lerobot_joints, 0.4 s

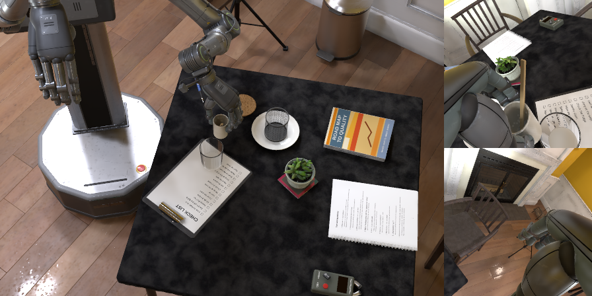R joints 117 1 41 11 -116 32, 703 102 1546, 0 0 -100, 100 0 0, 114, tips 18 -13 147, 25 124 148, 5 125 149, -15 125 145, -33 123 122. L joints 0 38 135 10 -107 73, 469 467 932, 15 -10 -98, -57 -82 0, 43, tips 17 -25 148, 25 -85 150, 5 -86 149, -15 -79 145, -32 -81 130. Torso joints 800. Camera 1628 283 2614, -53 9 -84, 17 99 -1
{"right_j1.pos": 116.7, "right_j2.pos": 0.5, "right_j3.pos": 41.3, "right_j4.pos": 10.9, "right_j5.pos": -115.8, "right_j6.pos": 32.0, "right_grip.pos": 100, "right_thumb_x.pos": 17.7, "right_thumb_y.pos": -12.6, "right_thumb_z.pos": 147.0, "right_index_x.pos": 25.1, "right_index_y.pos": 124.1, "right_index_z.pos": 148.4, "right_middle_x.pos": 4.7, "right_middle_y.pos": 124.6, "right_middle_z.pos": 149.1, "right_ring_x.pos": -14.9, "right_ring_y.pos": 125.1, "right_ring_z.pos": 144.7, "right_little_x.pos": -33.4, "right_little_y.pos": 122.9, "right_little_z.pos": 122.4, "left_j1.pos": -0.3, "left_j2.pos": 38.3, "left_j3.pos": 135.1, "left_j4.pos": 9.6, "left_j5.pos": -106.7, "left_j6.pos": 73.4, "left_grip.pos": 38, "left_thumb_x.pos": 17.4, "left_thumb_y.pos": -24.7, "left_thumb_z.pos": 147.9, "left_index_x.pos": 24.7, "left_index_y.pos": -85.4, "left_index_z.pos": 149.5, "left_middle_x.pos": 4.6, "left_middle_y.pos": -85.7, "left_middle_z.pos": 149.3, "left_ring_x.pos": -14.7, "left_ring_y.pos": -78.7, "left_ring_z.pos": 144.9, "left_little_x.pos": -32.4, "left_little_y.pos": -81.4, "left_little_z.pos": 130.1, "t1.pos": 800.4}

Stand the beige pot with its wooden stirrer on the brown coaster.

{"right_j1.pos": 116.7, "right_j2.pos": 0.5, "right_j3.pos": 41.3, "right_j4.pos": 10.9, "right_j5.pos": -115.8, "right_j6.pos": 31.9, "right_grip.pos": 100, "right_thumb_x.pos": 17.7, "right_thumb_y.pos": -12.6, "right_thumb_z.pos": 147.0, "right_index_x.pos": 25.1, "right_index_y.pos": 124.1, "right_index_z.pos": 148.4, "right_middle_x.pos": 4.7, "right_middle_y.pos": 124.6, "right_middle_z.pos": 149.1, "right_ring_x.pos": -14.9, "right_ring_y.pos": 125.1, "right_ring_z.pos": 144.7, "right_little_x.pos": -33.4, "right_little_y.pos": 122.9, "right_little_z.pos": 122.4, "left_j1.pos": -9.8, "left_j2.pos": 47.4, "left_j3.pos": 138.5, "left_j4.pos": 14.0, "left_j5.pos": -101.7, "left_j6.pos": 83.7, "left_grip.pos": 25, "left_thumb_x.pos": 17.9, "left_thumb_y.pos": -42.0, "left_thumb_z.pos": 144.7, "left_index_x.pos": 24.2, "left_index_y.pos": -73.8, "left_index_z.pos": 147.3, "left_middle_x.pos": 4.6, "left_middle_y.pos": -78.3, "left_middle_z.pos": 147.2, "left_ring_x.pos": -14.8, "left_ring_y.pos": -79.2, "left_ring_z.pos": 144.9, "left_little_x.pos": -32.5, "left_little_y.pos": -81.3, "left_little_z.pos": 130.1, "t1.pos": 800.4}
